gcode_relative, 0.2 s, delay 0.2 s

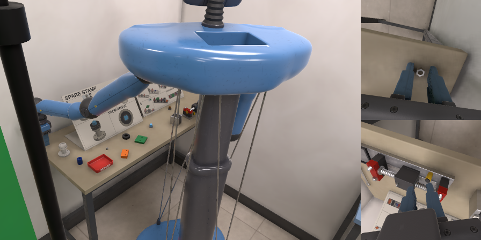R 541 -192 944, 54 3 -84, -72 54 -44, 21. L 403 706 863, 0 0 -100, 80 60 0, 27. Base. Camera -890 380 1782, 81 -26 -53, -26 -96 8

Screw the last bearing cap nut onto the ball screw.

T2 G91 G1 X0.1 Y0.0 Z0.5 A0.0 B0.0 C0.0 S0.0
